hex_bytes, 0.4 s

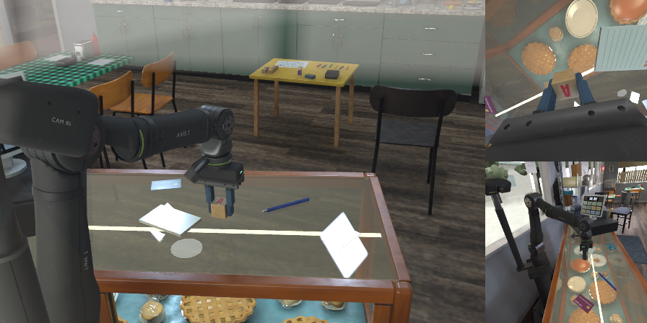R -73 620 1011, 1 100 -1, -94 1 35, 37. Camera 676, -2 44 90, 100 3 0

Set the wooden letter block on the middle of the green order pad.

831AB07EB800800800FEF
